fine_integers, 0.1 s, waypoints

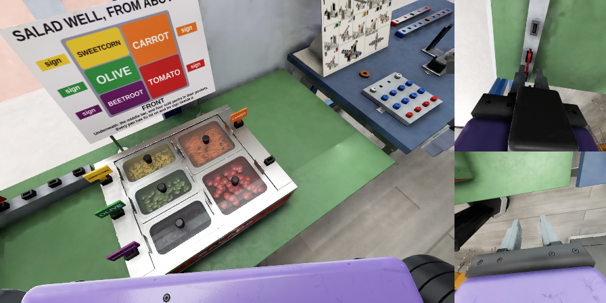R 338 -471 1063, 0 0 -100, 50 -87 0, 40. L 341 620 926, 0 0 -100, -88 -48 0, 22. Base. Head -4 58. Camera 119 -5 1433, 53 -4 -85, -7 -100 0
33802,-47077,106293,-30340,-8120,-26,3964,34063,62042,92617,26943,-16070,-10,2247,0,0,0,-711,10119

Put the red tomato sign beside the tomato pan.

33781,-47126,106265,-30314,-8278,-3,3964,34090,62113,91900,26993,-16105,-20,2247,1,-1,-14,-733,9941
